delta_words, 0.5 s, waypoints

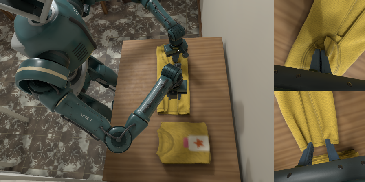R 43 824 366, 7 100 -1, 99 -7 -9, 32. L 70 893 622, 0 100 0, -97 0 -25, 2. Base. Camera 921, -14 89 44, 99 16 0

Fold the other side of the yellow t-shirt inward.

R right 0 L right 15 up 2 away 8 tipleft 2 close 2 B500500500
